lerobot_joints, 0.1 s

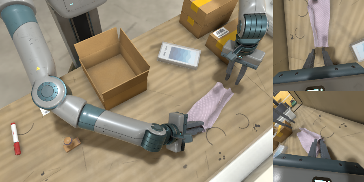R joints 73 13 -84 52 123 -45 -19, 795 94 28, 15 81 -57, 63 -52 -58, 14. L joints 105 39 -118 84 -85 68 -31, 732 316 88, 17 5 -99, -95 -27 -17, 30. Torso joints 664. Camera 885 -258 809, -40 27 -88, 57 82 -1
{"right_j1.pos": 72.9, "right_j2.pos": 12.8, "right_j3.pos": -84.0, "right_j4.pos": 52.4, "right_j5.pos": 123.3, "right_j6.pos": -45.0, "right_j7.pos": -18.9, "right_grip.pos": 11, "left_j1.pos": 105.1, "left_j2.pos": 38.8, "left_j3.pos": -118.3, "left_j4.pos": 83.7, "left_j5.pos": -84.8, "left_j6.pos": 67.6, "left_j7.pos": -31.0, "left_grip.pos": 24, "t1.pos": 664.2}

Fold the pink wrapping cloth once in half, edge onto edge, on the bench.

{"right_j1.pos": 73.3, "right_j2.pos": 13.9, "right_j3.pos": -84.6, "right_j4.pos": 53.8, "right_j5.pos": 123.8, "right_j6.pos": -44.7, "right_j7.pos": -18.6, "right_grip.pos": 11, "left_j1.pos": 105.1, "left_j2.pos": 38.8, "left_j3.pos": -118.3, "left_j4.pos": 83.7, "left_j5.pos": -84.8, "left_j6.pos": 67.7, "left_j7.pos": -31.0, "left_grip.pos": 24, "t1.pos": 664.0}
